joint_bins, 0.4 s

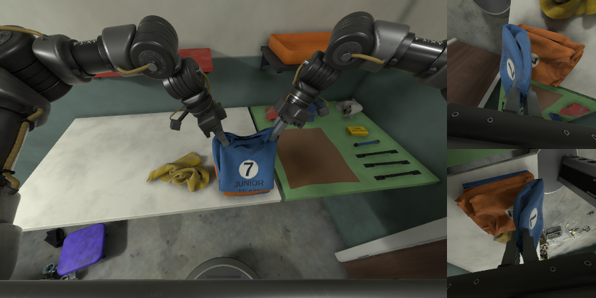R joints 107 36 -96 101 -71 34 66, 499 -155 1034, -18 42 -89, -98 -15 13, 7. L joints 104 19 -88 106 -65 17 105, 473 -4 1038, -6 -45 -89, 98 15 -14, 7. Torso joints 697. Base. Head 0 49. Camera 129 0 1390, 66 0 -75, 0 -100 0

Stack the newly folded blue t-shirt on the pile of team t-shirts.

131 104 96 81 135 151 103 10 119 123 117 91 130 143 97 10 128 128 128 128 128 128
